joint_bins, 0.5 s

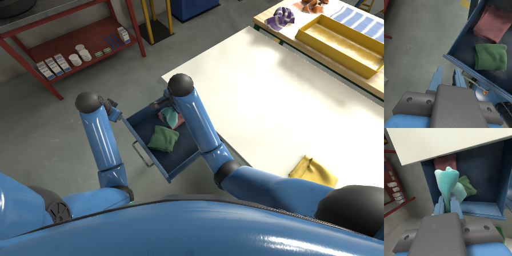R joints -34 23 105 -2 -105 83, 524 77 936, 33 19 -93, -71 -60 -37, 16. L joints 17 7 118 3 -102 -46, 511 336 891, 39 6 -92, -45 -86 -25, 28. Torso joints 637. Base. Head 0 62. Camera 95 0 1544, 47 0 -88, 0 -100 0

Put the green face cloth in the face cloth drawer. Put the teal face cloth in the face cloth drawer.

125 151 42 126 144 131 24 128 128 128 128 128 128 75 128 128 128 128 128 128
